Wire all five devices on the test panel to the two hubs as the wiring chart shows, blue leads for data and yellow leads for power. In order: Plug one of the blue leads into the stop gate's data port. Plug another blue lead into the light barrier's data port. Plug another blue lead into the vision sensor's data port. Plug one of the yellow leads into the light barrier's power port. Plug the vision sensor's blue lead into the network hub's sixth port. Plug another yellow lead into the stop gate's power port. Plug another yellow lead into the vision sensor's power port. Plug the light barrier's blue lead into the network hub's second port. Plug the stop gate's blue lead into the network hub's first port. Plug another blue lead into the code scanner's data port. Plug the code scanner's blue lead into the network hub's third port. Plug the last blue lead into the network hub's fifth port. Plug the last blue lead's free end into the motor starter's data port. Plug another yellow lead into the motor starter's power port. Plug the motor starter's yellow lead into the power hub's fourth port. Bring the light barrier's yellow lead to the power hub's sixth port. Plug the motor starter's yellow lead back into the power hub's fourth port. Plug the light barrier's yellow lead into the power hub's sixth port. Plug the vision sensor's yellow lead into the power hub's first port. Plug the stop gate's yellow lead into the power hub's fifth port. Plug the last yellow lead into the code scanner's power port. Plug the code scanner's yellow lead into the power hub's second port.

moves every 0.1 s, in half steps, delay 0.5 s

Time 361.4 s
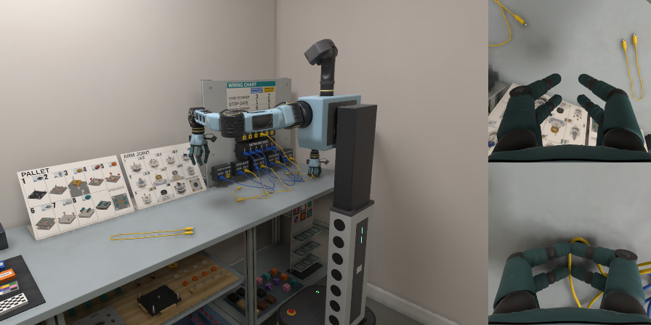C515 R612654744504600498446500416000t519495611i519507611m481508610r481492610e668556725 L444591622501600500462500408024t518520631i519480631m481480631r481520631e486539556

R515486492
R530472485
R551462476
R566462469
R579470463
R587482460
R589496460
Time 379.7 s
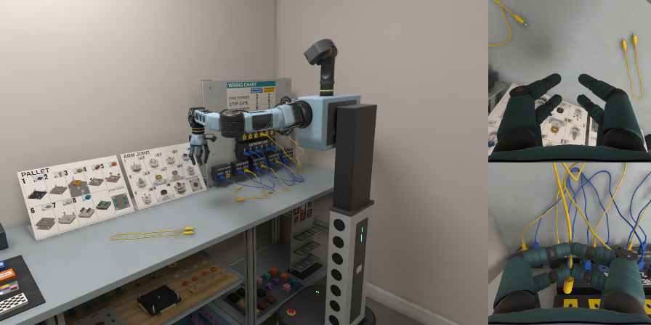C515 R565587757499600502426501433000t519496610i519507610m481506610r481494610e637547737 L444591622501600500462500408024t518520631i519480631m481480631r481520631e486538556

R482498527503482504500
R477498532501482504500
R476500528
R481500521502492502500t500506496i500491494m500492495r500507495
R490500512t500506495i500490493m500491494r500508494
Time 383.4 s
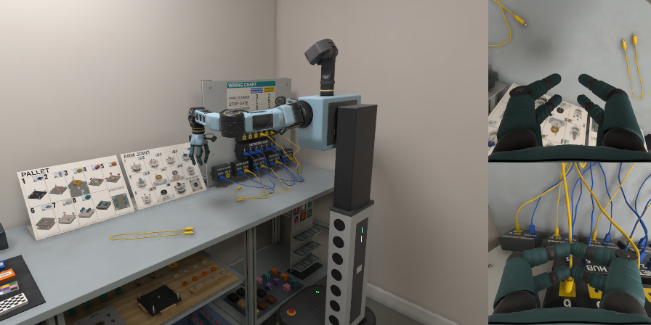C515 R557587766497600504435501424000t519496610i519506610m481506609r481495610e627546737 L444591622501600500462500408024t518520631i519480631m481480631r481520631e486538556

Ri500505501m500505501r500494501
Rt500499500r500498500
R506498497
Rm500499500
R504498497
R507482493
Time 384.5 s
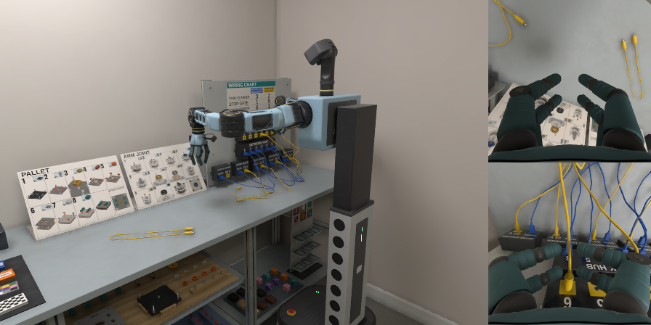C515 R556586767497600503434500425017t519483609i519516609m481517609r481483609e627546737 L444591622501600500462500408024t518520631i519480631m481480631r481520631e486538556

R509472375497438494500e521464503
R496510359497434494500
R481540353495438495500
R473560352495444495500
R463572356495450497500
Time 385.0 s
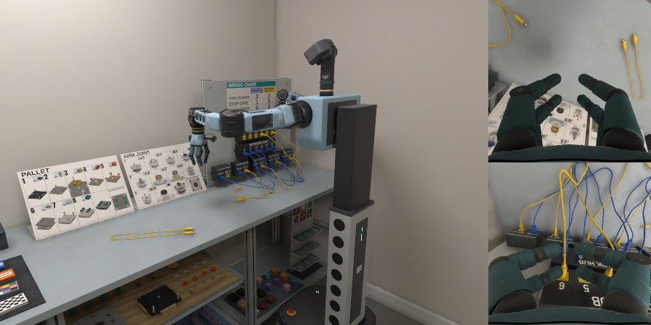C515 R560575760496600504440501420017t519483609i519517609m481517609r481483609e631543737 L444591622501600500462500408024t518520631i519480631m481480631r481520631e486538556

R458580361495454497500
R453588368497454496500
R450594376498454498500
R451604384498454498500e423546474
R453612394498454498500e424546468
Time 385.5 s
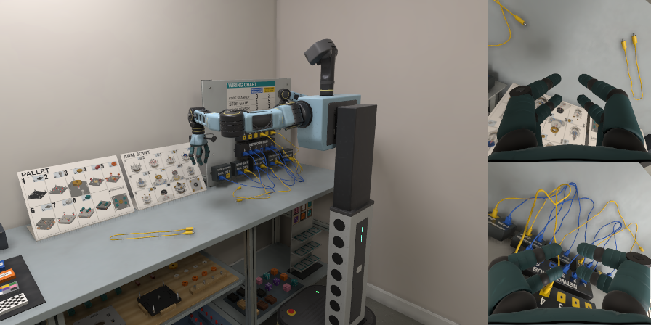C515 R558576733499600502479502402017t519483609i519517609m481517609r481483609e632541737 L444591622501600500462500408024t518520631i519480631m481480631r481520631e486538556

R455614406498456498500e430544465
R459610419500460500500
R465598433500464502500
R471586446500468502500e458544462
R477570457500474502500e466542465
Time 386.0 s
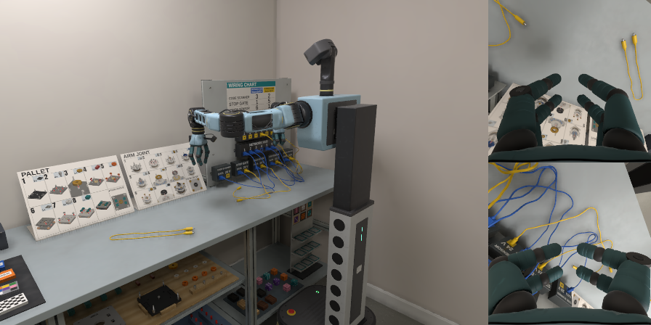C515 R548594707501600501512501401017t519483609i519517609m481517609r481483609e616549734 L444591622501600500462500408024t518520631i519480631m481480631r481520631e486538556

R483554466500480500500
R490536477500488502500
R496518486
hold
hold
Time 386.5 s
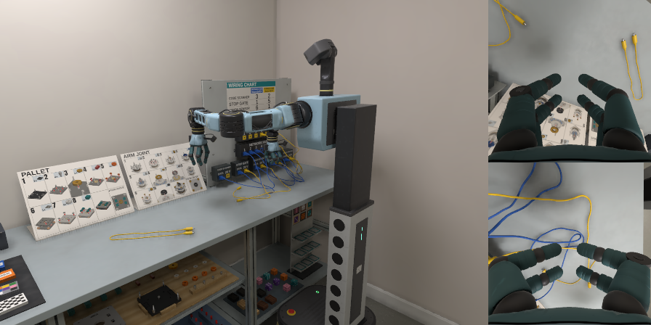C515 R539616691503600501540500408017t519483609i519517609m481517609r481483609e603558726 L444591622501600500462500408024t518520631i519480631m481480631r481520631e486538556

hold
hold
hold
R504498501
hold
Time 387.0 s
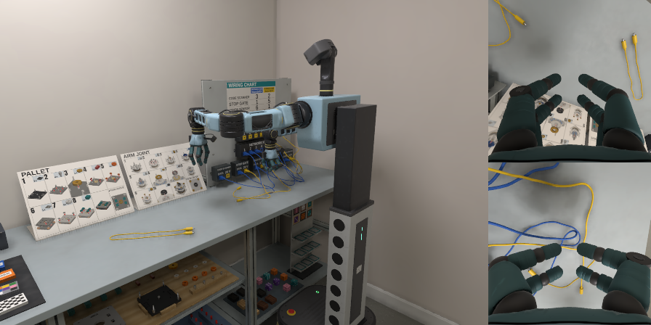C515 R536624686503600502548500412017t519483609i519517609m481517609r481483609e600563723 L444591622501600500462500408024t518520631i519480631m481480631r481520631e486539556

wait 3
B500505500
B500515500
B500527500
B499538501
B499546501
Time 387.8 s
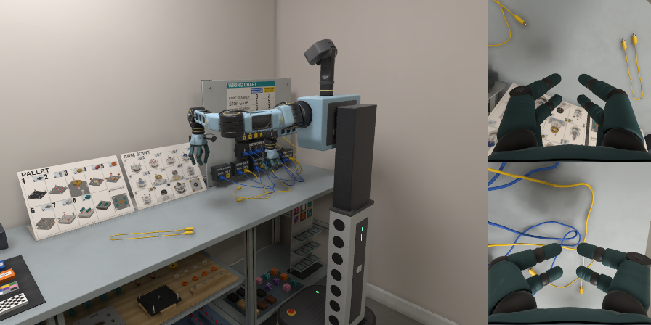C515 R536623686502600502548500412017t519483609i519517609m481517609r481483609e600563723 L444591622501600500462500408024t518520631i519480631m481480631r481520631e486539556

B499551501
B499552501
B499550500
B499544500
B499535500
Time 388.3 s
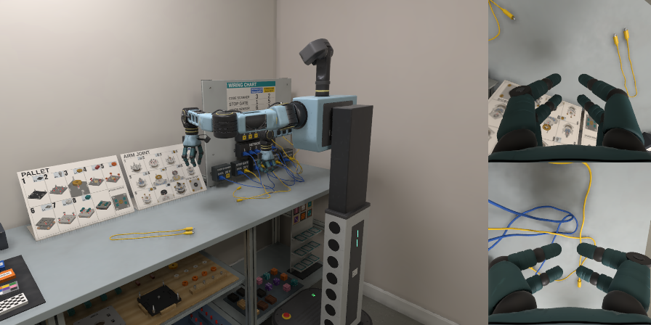C515 R527624678502600501548500412017t519483609i519517609m481517609r481483609e592563716 L435591613500600500462500408024t518520631i519480631m481480631r481520631e478539549

B499524501
B500512501
hold
hold
hold
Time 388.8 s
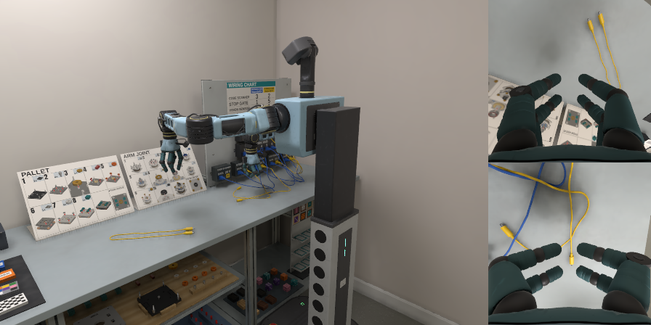C515 R508623659503600502548500412017t519483609i519517609m481517609r481483609e573563698 L415591594501600500462501407024t518520631i519480631m481480631r481520631e459539531

hold
hold
hold
hold
hold
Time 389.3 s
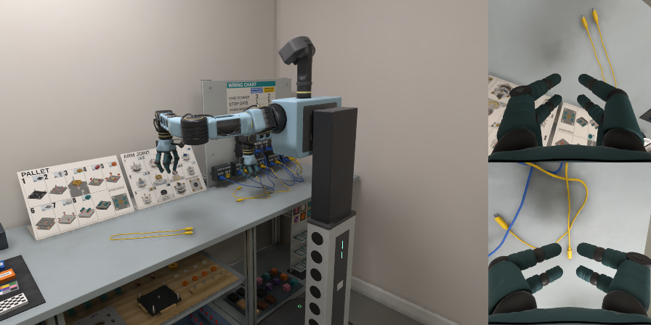C515 R505624657502600501548500412017t519483609i519517609m481517609r481483609e569563694 L413591592500600500462500407024t518520631i519480631m481480631r481520631e455539526

hold
hold
hold
R502514498
R502530500
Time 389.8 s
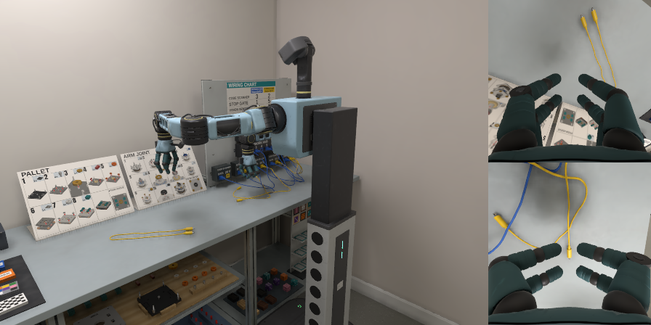C515 R504623656502600502548500412017t519483609i519517609m481517609r481483609e568563693 L412591591501600500462500407024t518520631i519480631m481480631r481520631e455539526

R500552500
R500566500
R500572500
R502570500
R504560499
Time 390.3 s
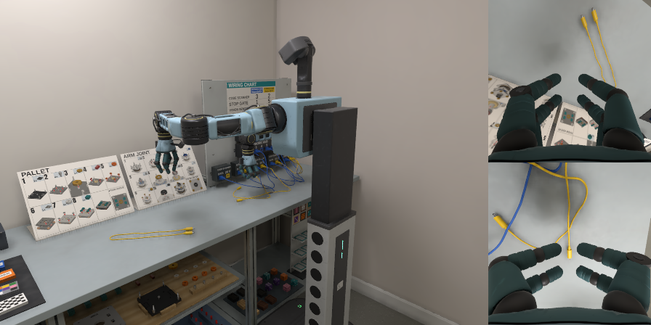C515 R504625656502600502548500412017t519483609i519517609m481517609r481483609e568563693 L412591591501600500462500407024t518520631i519480631m481480631r481520631e455539526

R504548499
R504530499
R504514499
hold
hold
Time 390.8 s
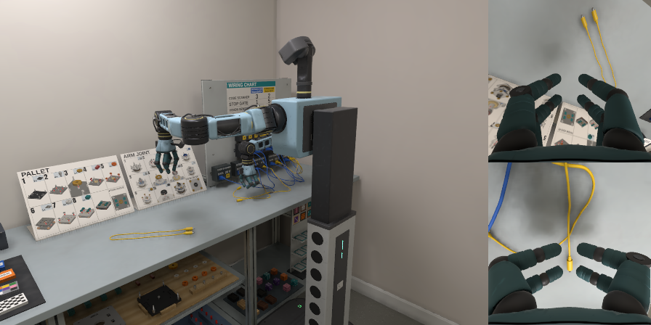C515 R504638657503600501548500412017t519483609i519517609m481517609r481483609e568568690 L412591592501600500462500407024t518520631i519480631m481480631r481520631e455539526

hold
R493514497t500497500i500504500m500504500r500497500
R487530494502498500500
R485544492
R487548492
R493540495
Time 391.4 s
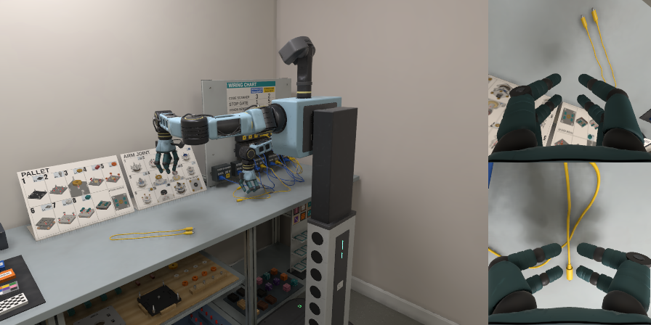C515 R504644656502600502548500412017t519483609i519517609m481517609r481483609e568570688 L412591592501600500462500407024t518520631i519480631m481480631r481520631e455539526

R498530498
R502516500
hold
R502500500500500502500
hold
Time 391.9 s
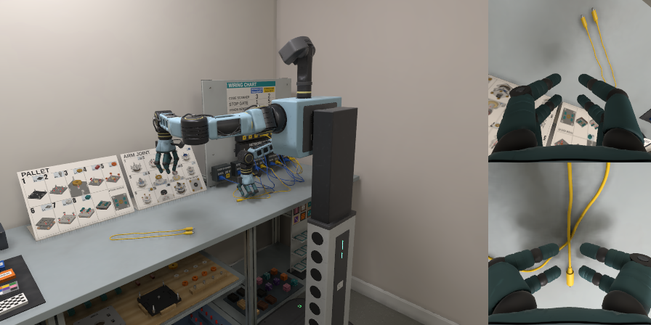C515 R502650656503600502549500413024t519480609i519520609m481520609r481480609e565573684 L412591591501600500462500407024t518520631i519480631m481480631r481520631e455539526

hold
Rt500505500i500495500m500495500r500505500
hold
Rt500505500i500495500m500495500r500505500
Rt500505500i500495500m500495500r500505500
Rt500505500i500495500m500495500r500505500
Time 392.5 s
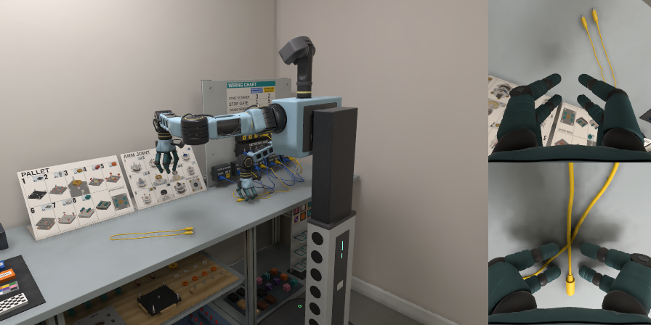C515 R501654655502600502549501413024t519480609i519520609m481520609r481480609e565574683 L412591592501600500462500407024t518520631i519480631m481480631r481520631e455539526

Rt500505500i500495500m500495500r500505500
Rt500505500i500495500m500495500r500505500
Rt500505500i500495500m500495500r500505500
R504500499t500505500i500495500m500495500r500505500
Rt500505500i500495500m500495500r500505500
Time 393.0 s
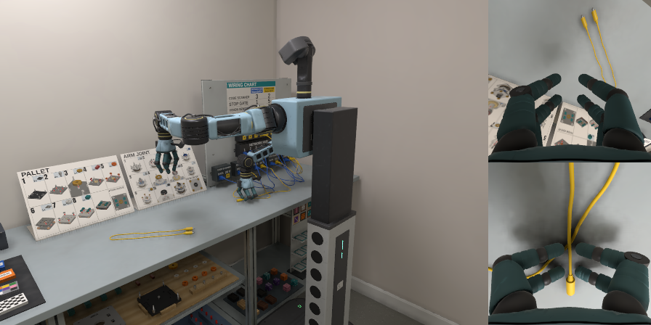C515 R501654655502600502549501413011t519487609i519514609m481514609r481486609e565574683 L412591592501600500462500407024t518520631i519480631m481480631r481520631e455539526

R504502499t500503500i500494500m500495500r500505500
Rt500502498i500497497m500497498r500503498
Rt500505495i500492493m500493494r500507494
R502502502t500508494i500488490m500489491r500511491
Rt500509493i500487489m500488490r500512490
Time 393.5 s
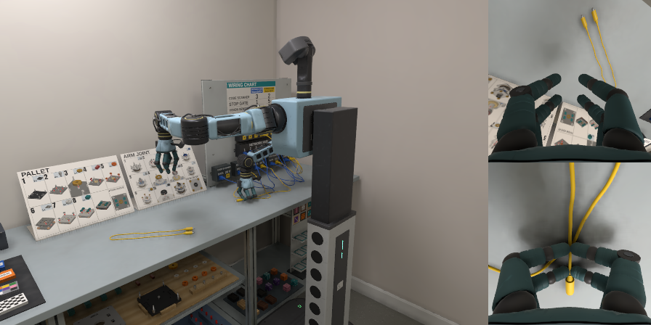C515 R501654655502600502549501413000t519493610i519508610m481508610r481492610e565574683 L412591592501600500462500407024t518520631i519480631m481480631r481520631e455539526

Rt500508494i500487490
R504500499t500507495i500489492m500490493r500510493
Rt500505497i500492495m500493496r500506496
Rt500504497i500493495m500494496
hold
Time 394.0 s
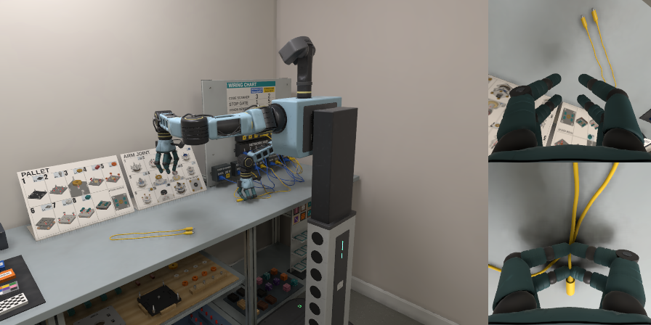C515 R501654655502600502549501413000t519494609i519507610m481507609r481494609e565574683 L412591592501600500462500407024t518520631i519480631m481480631r481520631e455539526

R502502500i500492494m500493495r500507495
Rt500506496i500491493m500492494r500508494
Ri500490492m500491493r500509493
Rt500507495i500489492m500490493r500510493
Rt500508494i500488490m500489491r500511491
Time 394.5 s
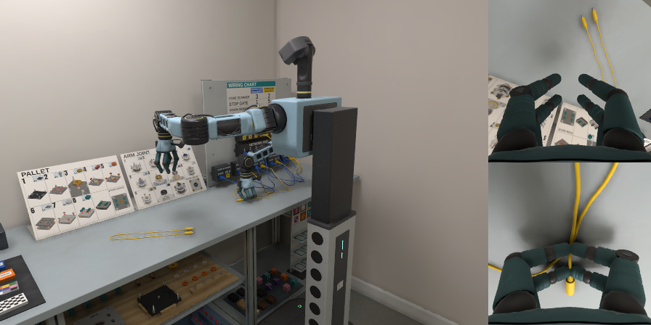C515 R501654655502600502549501413000t519494609i519507610m481507609r481494609e565574683 L412591592501600500462500407024t518520631i519480631m481480631r481520631e455539526

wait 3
R502484502
R505468503500502500500
R507450505t500507495i500489492m500490493r500509493
R509444509500504500500t500505497i500492495m500493496r500506496
R511446508500506500500i500491494m500492495r500507495
R511454508500506500500t500506495i500490492m500491493r500509493
R507470507t500507494i500489491m500490492r500510492
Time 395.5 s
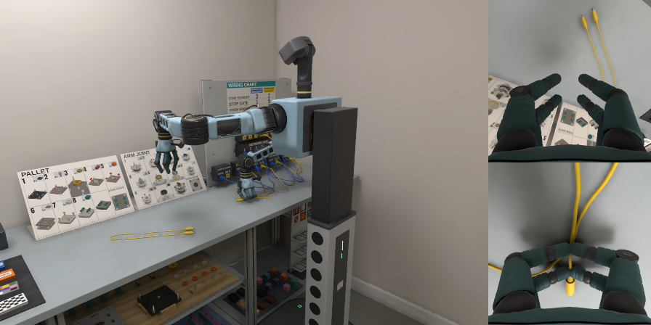C515 R501653655502600502549501413000t519495609i519507610m481507609r481494609e565574683 L412591592501600500462500407024t518520631i519480631m481480631r481520631e455539526

Ri500488490m500489491r500511491
Rt500505496i500491493m500492494r500508494
Rt500504497i500493495m500494496r500505496
hold
hold
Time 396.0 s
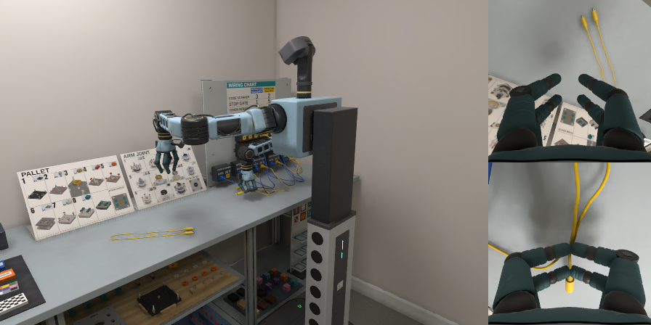C515 R502643657502600502546501411000t519495609i519508610m481507610r481494609e567571688 L412591592501600500462500407024t518520631i519480631m481480631r481520631e455539526

R490504485
R473510472500500498500
R461522458503498493500r500506496
R456532452504494489500m500494495
R465542457506494489500t500505497i500491494m500493495r500507495
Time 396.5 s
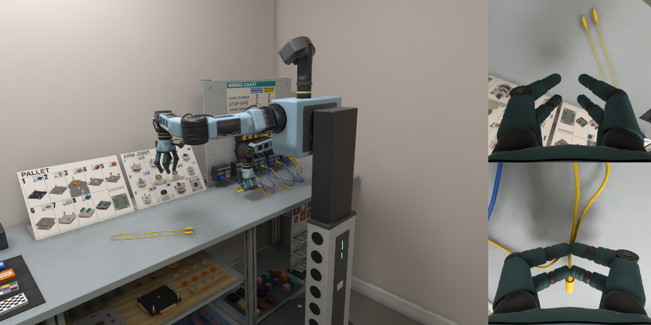C515 R503641657502600502546501411000t519495609i519508610m481507610r481494609e567570688 L412591592501600500462500407024t518520631i519480631m481480631r481520631e455539526

R475544468505494491500t500506496i500490493m500492494r500508494
R487540480t500507495i500489492m500491493r500509493
R496530488i500488491m500490492r500510492
R501518494502500500500t500508494i500487490m500489491r500511491
Rt500507495i500489491m500490492r500510492
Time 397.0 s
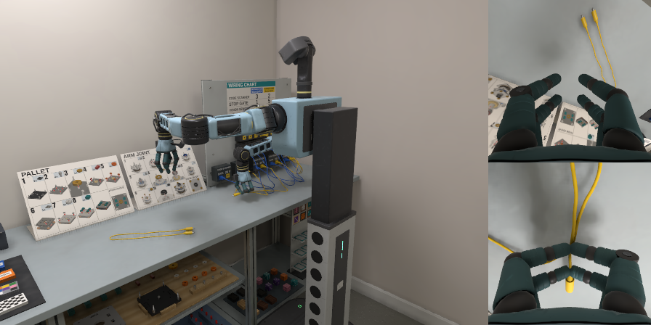C515 R497645652506600503547500412000t519495609i519508610m481507610r481494609e560571681 L412591592501600500462500407024t518520631i519480631m481480631r481520631e455539526

Rt500505496i500492494m500493495r500507495
R502500500500500502500t500504497i500493495m500495496r500505496
hold
Rr500506496
Rm500494496
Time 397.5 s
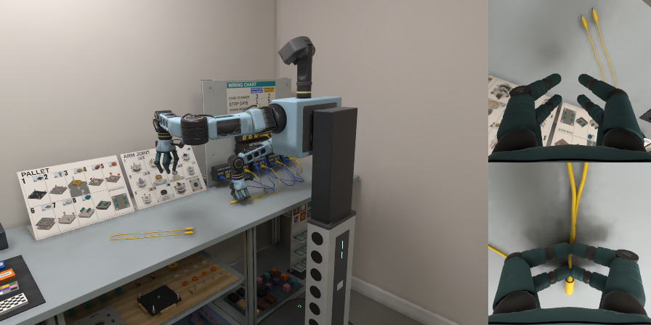C515 R493652647510599506549500413000t519495609i519507610m481506609r481494609e553574670 L412591592501600500462500407024t518520631i519480631m481480631r481520631e455539526

Rt500503498i500495496m500496497r500504497
Rt500496499i500502497m500503498r500497498
Rt500489500i500510499m500511500r500489500
Rt500487500i500512499m500513500r500487500
Rt500489500m500511500r500489500
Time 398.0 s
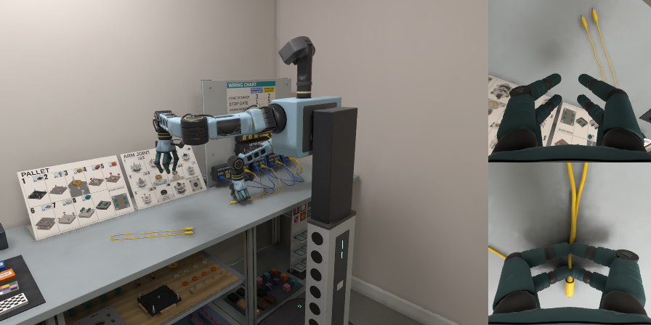C515 R493653647510599506549500413000t519495609i519507610m481507610r481494609e554574671 L412591592501600500462500407024t518520631i519480631m481480631r481520631e455539526

Rm500506500r500494500
Rt500498500m500502500
hold
hold
hold
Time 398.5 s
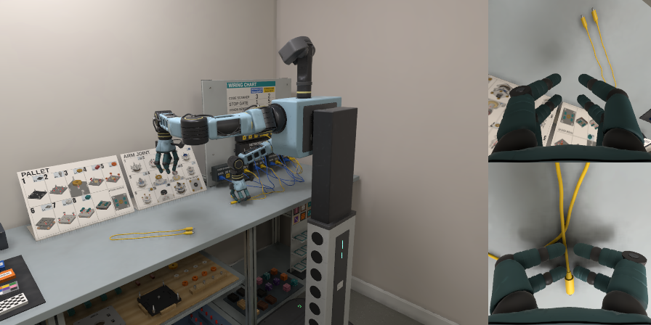C515 R493653647510599506549500413013t519485609i519515609m481515609r481485609e554574671 L412591591501600500462500407024t518520631i519480631m481480631r481520631e455539526

hold
hold
hold
hold
R509500507498492502500
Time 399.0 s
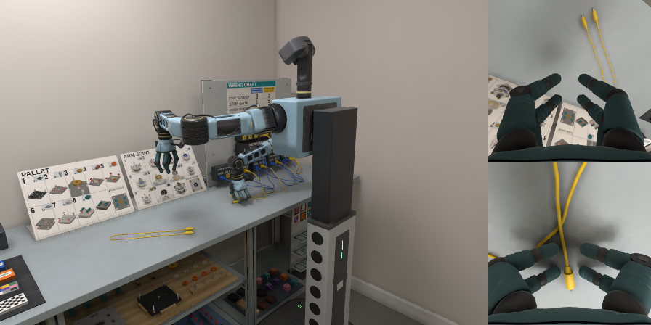C515 R493653647510599506549500413024t519480609i519520609m481520609r481480609e554574671 L412591592501600500462500407024t518520631i519480631m481480631r481520631e455539526

R514500514497484507500
R515502518495482507500
R512504514495486507500
R509504507497492505500
hold
R504500499
hold
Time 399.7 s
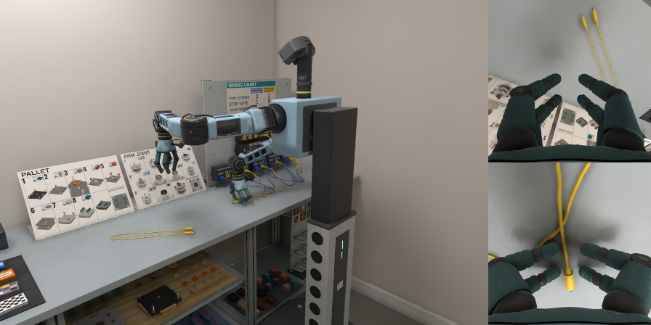C515 R494653648508599506552501415024t519480609i519520609m481520609r481480609e555574672 L412591591501600500462500407024t518520631i519480631m481480631r481520631e455539526

hold
hold
Rt500505500i500495500m500495500r500505500
hold
Rt500505500i500495500m500495500r500505500
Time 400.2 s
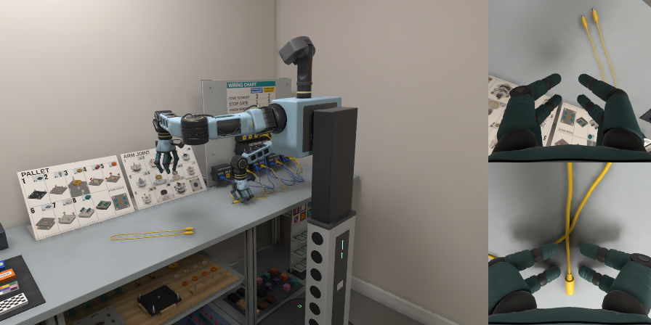C515 R495653650505600504557501418024t519480609i519520609m481520609r481480609e558574676 L412591592501600500462500407024t518520631i519480631m481480631r481520631e455539526

Rt500505500i500495500m500495500r500505500
Rt500505500i500495500m500495500r500505500
Rt500505500i500495500m500495500r500505500
Rt500505500i500495500m500495500r500505500
Rt500505500i500495500m500495500r500505500
Rt500505500i500495500m500495500r500505500
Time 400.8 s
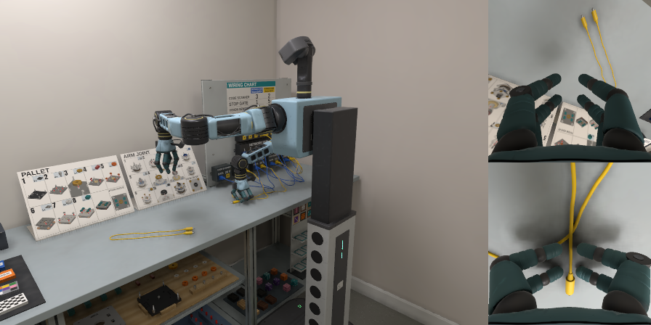C515 R495654650505600504557501418015t519485609i519516609m481516609r481484609e558574676 L412591592501600500462500407024t518520631i519480631m481480631r481520631e455539526

Rt500505500i500495500m500501500r500499500
Rt500505500i500495500r500499500
R502502502t500506499i500494499m500501499
hold
Rt500503497i500497497m500499499r500501499
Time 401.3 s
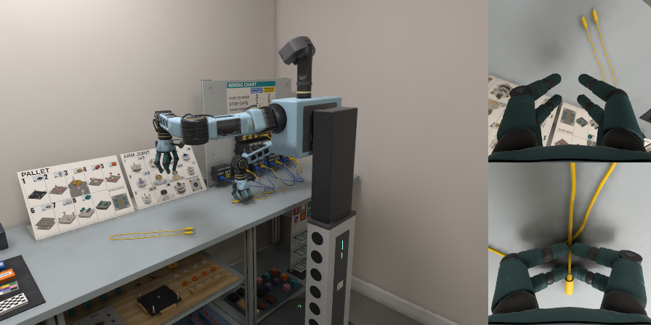C515 R495654650505600504557501418000t519492609i519509609m481509609r481491609e558574676 L412591592501600500462500407024t518520631i519480631m481480631r481520631e455539526

Rt500505495i500492494m500494497r500505497
Rt500508493i500488491m500490494r500509494
Rt500509492i500486488m500489492r500511492
Rt500507494i500489492m500493495r500507495
hold
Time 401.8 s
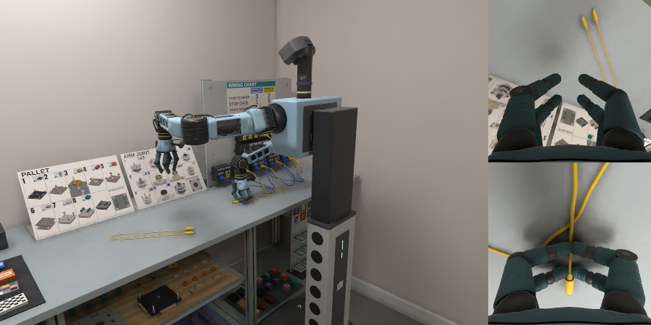C515 R495654650505600504557501418000t519495612i519507612m481510609r481490609e558574676 L412591591501600500462500407024t518520631i519480631m481480631r481520631e455539526

Rt500505496i500492495m500496498r500504498
hold
Rm500496497r500504497
R502496500
R504478501
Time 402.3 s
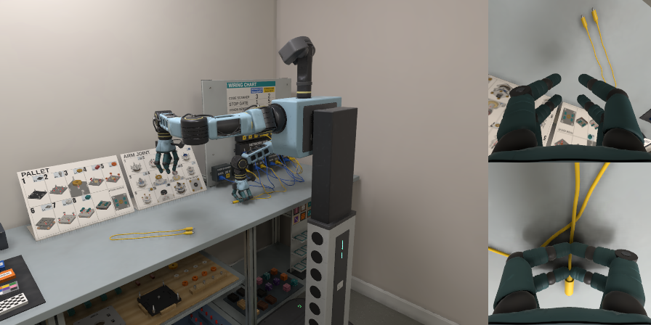C515 R495654650505600504557501418000t519495610i519507611m481507608r481492608e558574676 L412591592501600500462500407024t518520631i519480631m481480631r481520631e455539526

R505454505500504500500
R511428517500512500500
R519408529500522500500i500492494r500505497
R529394554498538502500t500507495i500490493m500494496r500506496
R540386577498552502500t500507494i500489492m500493495r500507495
R550386595498564502500t500508494i500488491m500492494r500508494
R557388604498572502500t500509493i500487490m500491493r500509493
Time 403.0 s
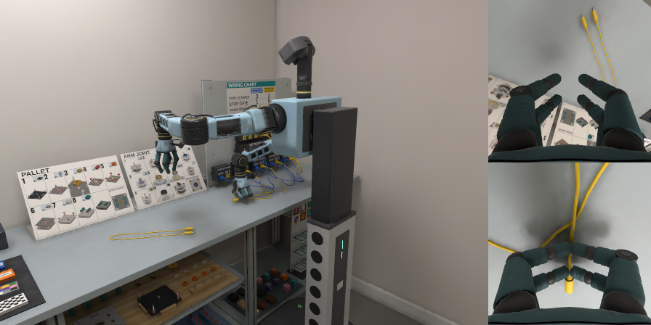C515 R495649651505600504556501417000t519495611i519507611m481508609r481492609e558573677 L412591592501600500462500407024t518520631i519480631m481480631r481520631e455539526

R558390608498574502500i500486488m500491492r500510492
R558388608500576502500i500486489e578454557
R556388609500576502500t500509493r500509493
R551388607500578502500
R549390608500576502500
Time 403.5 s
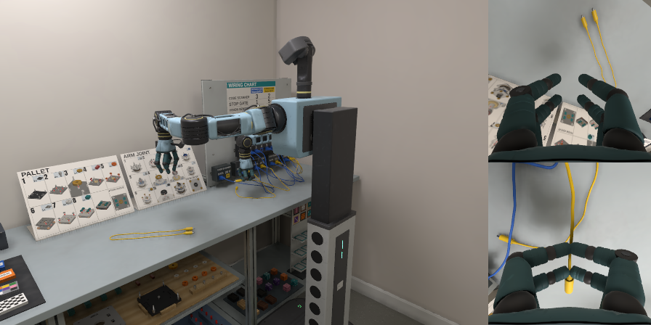C515 R502627664503600502527501404000t519496610i519507611m481507608r481492608e568567691 L412591592501600500462500407024t518520631i519480631m481480631r481520631e455539526

R549394606500574502500
R545404602502568502500
R538418599502562502500
R525442593502552502500
R512462587502542502500
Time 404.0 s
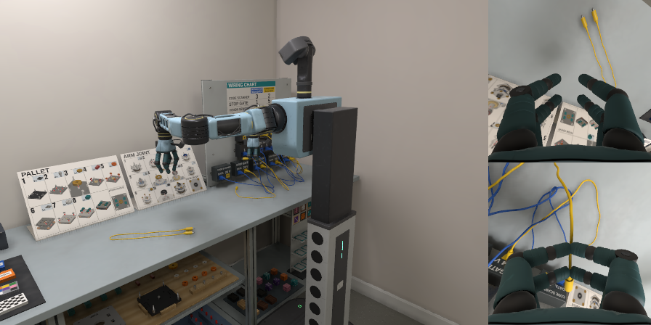C515 R513604685500600500473501404000t519496610i519507611m481507608r481493608e584558702 L412591592501600500462500407024t518520631i519480631m481480631r481520631e455539526

R499486573502530500500
R493500556502518500500
R493506533
hold
R501502504t500508494i500488491m500493495r500507495
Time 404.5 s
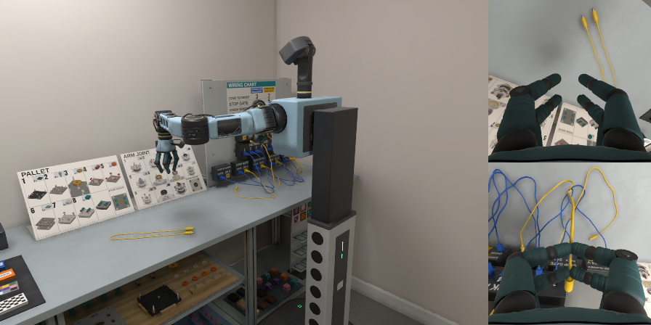C515 R520587705499600501434500425000t519496610i519507611m481507608r481493608e594550706 L412591592501600500462500407024t518520631i519480631m481480631r481520631e455539526

Rt500506495i500491493m500496497r500504497
Rt500505496i500492494m500497498r500503498
hold
hold
hold
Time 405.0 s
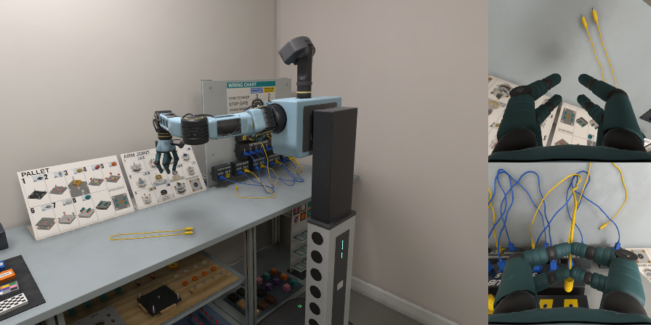C515 R518587715499600502426501433000t519496610i519507611m481507608r481493608e593549707 L412591592501600500462500407024t518520631i519480631m481480631r481520631e455539526

hold
R493498509505496505500
R483500521507494509500
R474500530509492509500
R473500533507492509500m500496497r500504497
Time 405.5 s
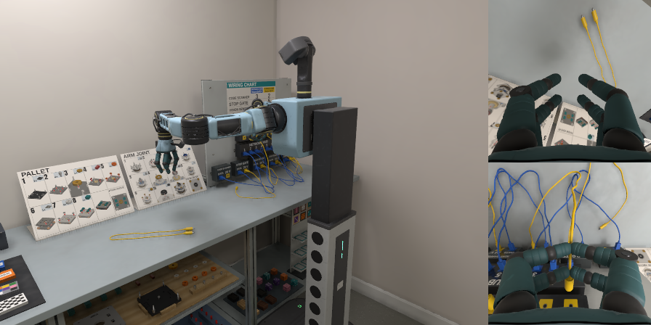C515 R518587715499600502426501433000t519496610i519507611m481507608r481493608e593549707 L412591592501600500462500407024t518520631i519480631m481480631r481520631e455539526

R478498530t500506495i500490493m500495496r500505496
R485498523t500507495i500489492m500494495r500506495
R492498513t500506495i500490493m500495496r500505496
Rt500505496i500492494m500497497r500503497
hold
hold
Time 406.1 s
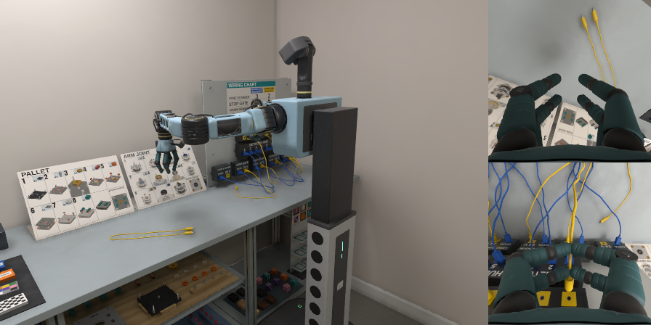C515 R514587719495600506429501430000t519496610i519507611m481507608r481493608e591549706 L412591592501600500462500407024t518520631i519480631m481480631r481520631e455539526

Ri500491494m500496497r500504497
R500498502t500506496m500495497r500505497
R497500507
R493500509i500491493
R494500511t500506495
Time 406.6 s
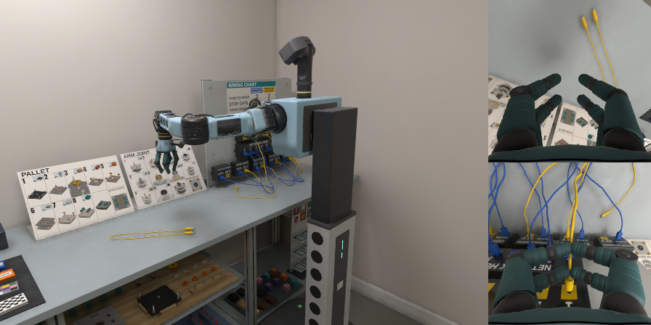C515 R512587722493600507429500429000t519496610i519507611m481507608r481493608e589548706 L412591592501600500462500407024t518520631i519480631m481480631r481520631e455539526

R492498511i500490493r500505496
R492498513t500507494i500489491m500493495r500507495
R490500514t500508494i500487490m500492494r500508494
R488502516t500509492i500485488m500490492r500510492
R486502516t500510492i500484487m500489491r500511491
R486502516t500510491i500484486m500488490r500512490
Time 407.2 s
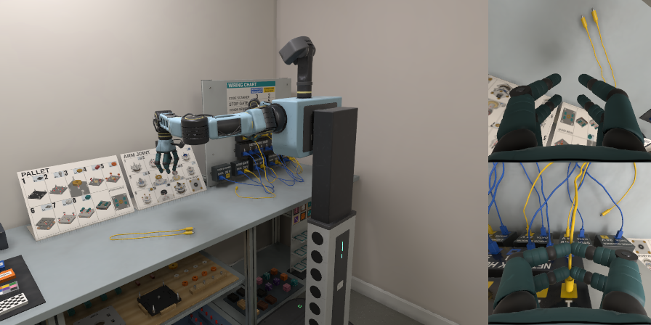C515 R511587723493600507429500429000t519496610i519507611m481507608r481493608e588548706 L412591591501600500462500407024t518520631i519480631m481480631r481520631e455539526

R502500502i500485487m500489491r500511491
Rt500508494i500488490m500492494r500508494
R502502502t500506495i500491493m500495496r500505496
Rt500504497i500493495m500498498r500502498
hold
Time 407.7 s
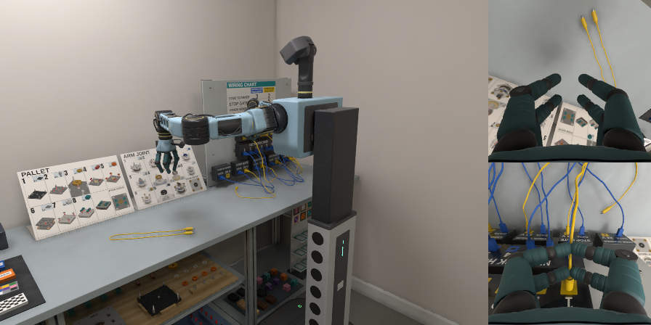C515 R509587725493600507430500429000t519496610i519507611m481507608r481493608e585548705 L413591591501600500462500407024t518520631i519480631m481480631r481520631e455539527

hold
R502500500500500500500
hold
hold
hold
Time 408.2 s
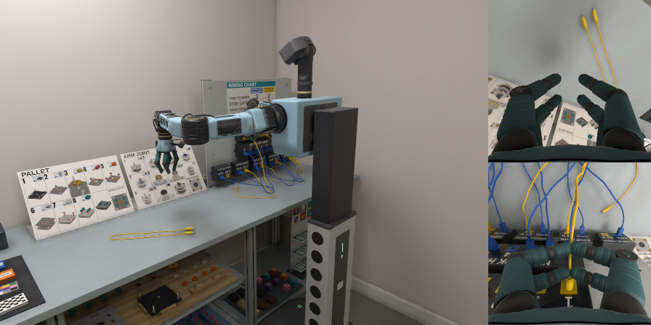C515 R509587725493599508430500429000t519496610i519507611m481508608r481493608e586548705 L412591592501600500462500407024t518520631i519480631m481480631r481520631e455539527

Rm500497499
R500500502t500502498i500496496m500499499r500501499
Rt500495499i500503498m500504501r500496501
R501500504t500489499i500509499m500508501r500492501
Rt500489499i500509499m500509501r500492501
